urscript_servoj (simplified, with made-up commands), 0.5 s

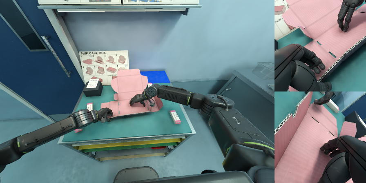R joints 65 33 -87 84 90 -43 -39, 530 -46 884, 8 1 -100, 17 99 3, 81, tips 13 -11 102, 18 89 104, 3 90 105, -11 90 102, -24 88 86. L joints 39 60 -68 124 32 -51 70, 437 141 902, -4 -31 -95, -99 14 0, 26, tips 13 -20 104, 18 -58 105, 4 -58 106, -10 -59 102, -23 -61 91. Torso joints 780. Base. Head -5 46. Camera 129 -7 1452, 69 -6 -72, -9 -100 0
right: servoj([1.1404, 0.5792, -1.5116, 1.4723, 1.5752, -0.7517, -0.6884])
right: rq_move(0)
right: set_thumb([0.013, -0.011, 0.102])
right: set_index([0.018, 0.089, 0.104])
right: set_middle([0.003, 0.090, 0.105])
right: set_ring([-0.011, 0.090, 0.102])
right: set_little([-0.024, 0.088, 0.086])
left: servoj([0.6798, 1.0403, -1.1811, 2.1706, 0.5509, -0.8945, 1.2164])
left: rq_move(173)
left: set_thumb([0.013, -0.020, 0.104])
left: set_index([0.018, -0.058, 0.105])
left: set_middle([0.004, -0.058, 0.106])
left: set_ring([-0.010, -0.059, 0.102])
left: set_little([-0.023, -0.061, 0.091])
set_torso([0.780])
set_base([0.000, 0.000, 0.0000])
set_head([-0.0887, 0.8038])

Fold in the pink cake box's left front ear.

right: servoj([1.1247, 0.5624, -1.5194, 1.4384, 1.5815, -0.7531, -0.7097])
right: rq_move(24)
right: set_thumb([0.014, -0.007, 0.103])
right: set_index([0.018, 0.090, 0.104])
right: set_middle([0.004, 0.084, 0.107])
left: servoj([0.7689, 0.9990, -1.1953, 2.0770, 0.6516, -0.8855, 1.1480])
left: rq_move(174)
set_torso([0.779])
set_base([0.000, 0.000, 0.0001])
set_head([-0.0917, 0.8029])
